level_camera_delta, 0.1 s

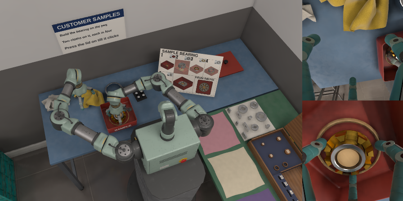R -212 1531 851, 0 100 0, -64 0 -77, 101, tips 0 -62 147, 47 29 147, -51 30 147. L -428 1410 914, 0 100 0, 81 -1 58, 134, tips 0 75 146, 65 -37 147, -65 -37 147. Base. Camera 1560, 0 84 54, 100 -1 0

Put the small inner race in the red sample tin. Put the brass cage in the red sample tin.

R500501498500500500509t500504500i513504499m495501500 L500500500t500500500i500500500m500500500 B500500500
